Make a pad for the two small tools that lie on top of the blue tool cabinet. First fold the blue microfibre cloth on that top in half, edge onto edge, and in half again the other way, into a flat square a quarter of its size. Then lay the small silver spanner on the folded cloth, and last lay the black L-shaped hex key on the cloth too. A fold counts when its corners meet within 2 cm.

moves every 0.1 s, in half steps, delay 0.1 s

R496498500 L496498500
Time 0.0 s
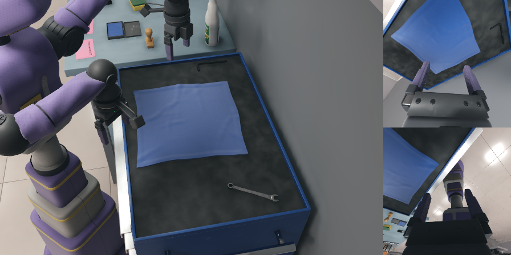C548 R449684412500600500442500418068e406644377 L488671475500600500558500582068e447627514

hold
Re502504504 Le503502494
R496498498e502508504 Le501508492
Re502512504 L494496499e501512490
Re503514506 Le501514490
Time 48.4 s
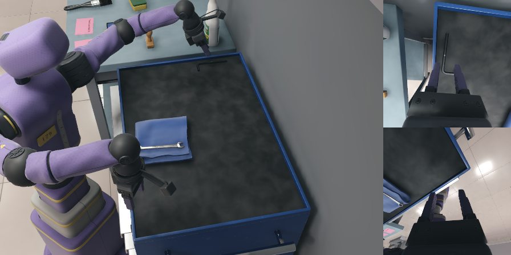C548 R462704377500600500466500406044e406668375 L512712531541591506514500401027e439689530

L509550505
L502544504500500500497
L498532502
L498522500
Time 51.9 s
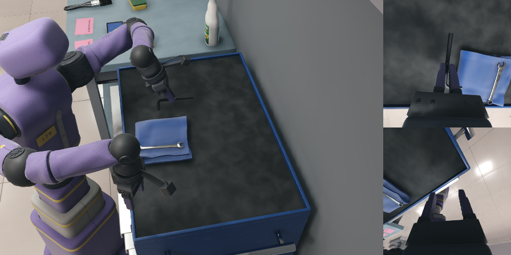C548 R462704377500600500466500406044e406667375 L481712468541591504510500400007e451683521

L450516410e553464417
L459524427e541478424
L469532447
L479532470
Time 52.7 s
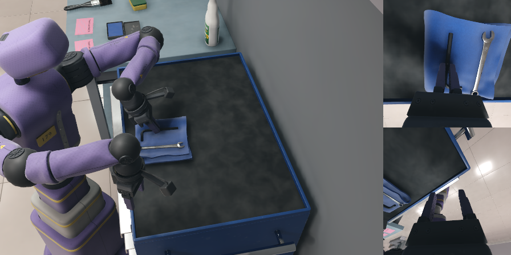C548 R462704377500600500466500406044e406667375 L471721448541591504508500400007e465677500

L498498498498500500518
hold
L498500500500500500500
L496500500
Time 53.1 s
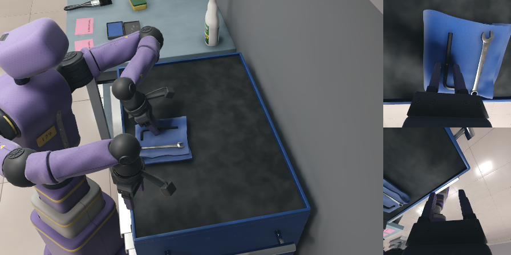C548 R462704377500600500466500406044e406667375 L471721448541591503508500400025e465677501

hold
hold
L498496500
L496488500
L496476502
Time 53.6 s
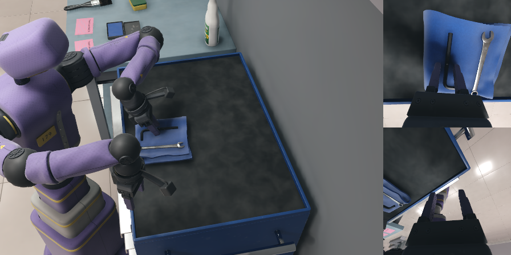C548 R462704377500600500466500406044e406667375 L471721448541591503508500400025e465677501

L497462510
L498452522
L502444542
L506438562
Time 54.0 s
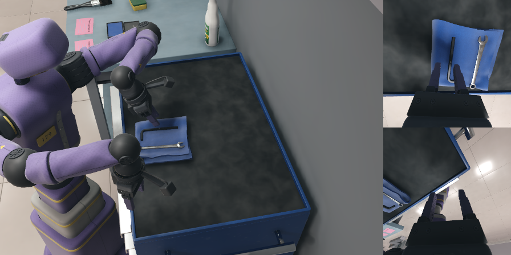C548 R462704377500600500466500406044e406667375 L471712452541591503508500400025e463675504

L509444576
L512452583
L514460589
L512470585
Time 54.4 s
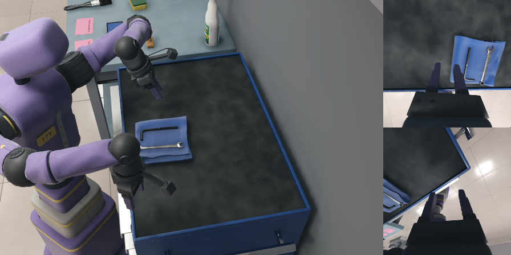C548 R462704377500600500466500406044e406667375 L474701468540591502508499400025e454678517

L507482558
L503490532
L502492520
L500494518e492504505
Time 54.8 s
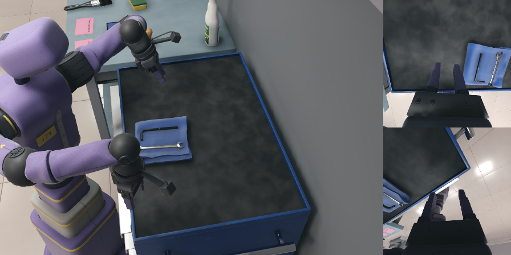C548 R462704377500600500466500406044e406667375 L476697480540591503508499400025e447683525

L500494518e493502507
L500494518e492502505
L500494518e490502505
Re507504507 L500494518e483490512
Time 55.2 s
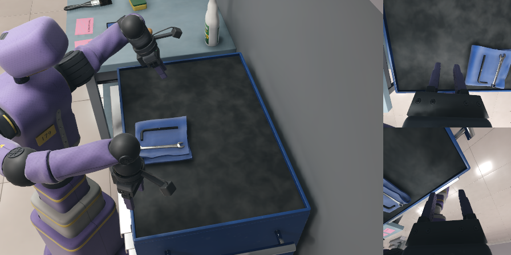C548 R462704377500600500466500406044e406667375 L476696484540591503508500400025e445684527

L499494516
L500494518
L503490538
L508486570e450498525
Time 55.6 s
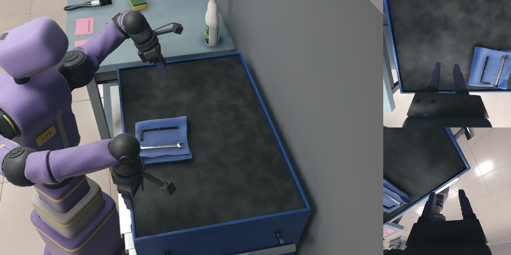C548 R462704377500600500466500406044e406667375 L477695488540591503508500400025e441683530

L507486578e438488528
L506488566e453488518
L504492542e475492508
hold
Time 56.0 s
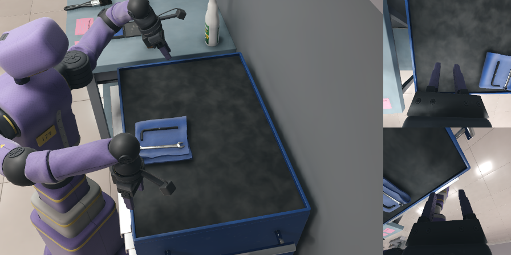C548 R462704377500600500466500406044e406667375 L480693504540592503508499400025e428681535

hold
hold
hold
hold
